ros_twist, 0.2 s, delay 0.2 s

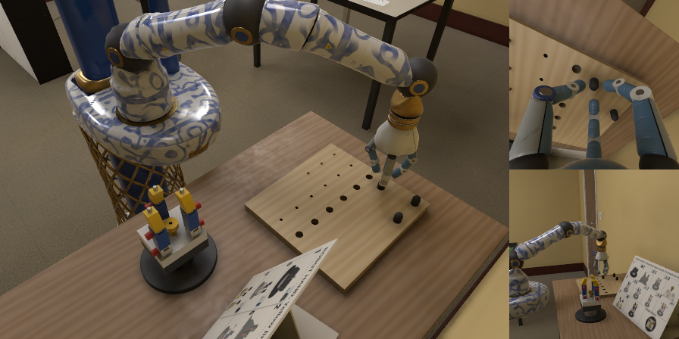R 601 301 67, 0 -1 -100, 100 -6 0, 31, tips 0 -23 146, 20 12 146, -21 12 146. Base. Camera 873 -322 704, -54 45 -71, 66 75 -2

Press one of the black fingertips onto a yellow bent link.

twist: {linear: {x: 0.001, y: 0.000, z: -0.066}, angular: {x: 0.00, y: 0.00, z: 0.00}}
gripper: {position: 0.031}
thumb: {thumb_x: 0.000, thumb_y: 0.000, thumb_z: 0.000}
index: {index_x: 0.000, index_y: 0.000, index_z: 0.000}
middle: {middle_x: 0.000, middle_y: 0.000, middle_z: 0.000}
cmd_vel: {linear: {x: 0.000, y: 0.000}, angular: {z: 0.00}}
